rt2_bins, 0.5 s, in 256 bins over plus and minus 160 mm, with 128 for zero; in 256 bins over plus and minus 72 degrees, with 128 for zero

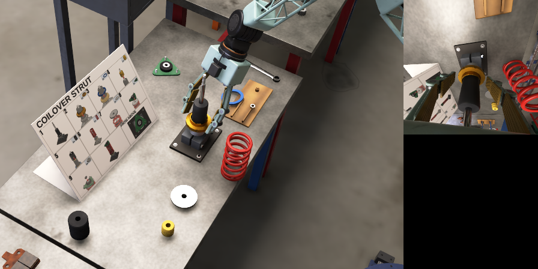R 920 21 116, 14 44 -89, -96 28 -1, 100. Camera 431 1146 1520, 25 -59 -77, -87 -48 9

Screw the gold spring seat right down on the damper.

0 130 128 129 128 128 215 110
